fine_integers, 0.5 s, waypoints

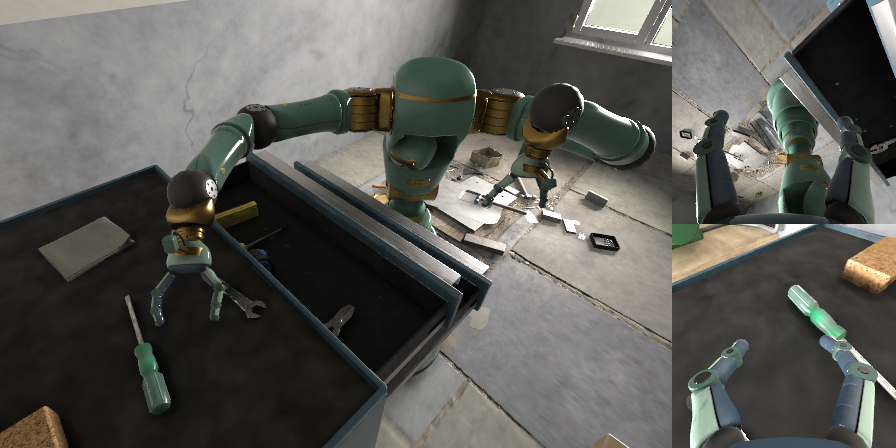R 622 -398 1001, 86 11 -50, 13 -99 0, 57, tips 0 -35 96, 0 34 97. L 379 101 1010, 0 0 -100, 0 -100 0, 83, tips 0 50 96, 0 -49 97. Camera 878 -199 1391, -75 -2 -66, -3 100 0
62188,-39782,100119,-26619,-1722,-15273,5734,0,-3450,9610,0,3374,9652,37889,10100,100983,-31405,1,14,8320,0,4966,9636,0,-4934,9671

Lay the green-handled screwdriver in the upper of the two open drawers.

63484,-41110,100489,-26971,-469,-16423,7722,0,-4450,9610,0,4374,9652,37911,10096,100911,-31407,-1,15,8320,0,4966,9636,0,-4934,9671
